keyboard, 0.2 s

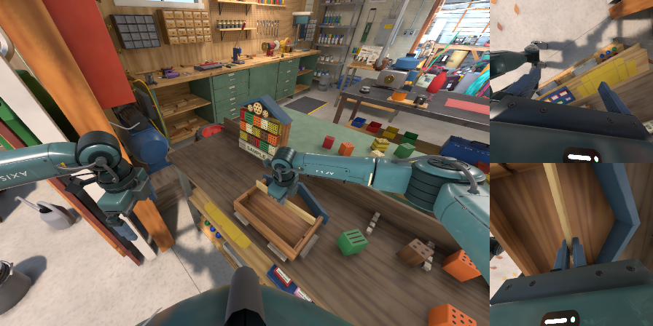R 139 509 397, 14 99 10, 69 -17 71, 7. L -271 398 263, 0 100 0, 1 0 100, 110. Base. Head 0 40. Camera 586, 0 64 77, 100 0 0

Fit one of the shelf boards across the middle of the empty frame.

R> a1 f1 s1 e1 x7
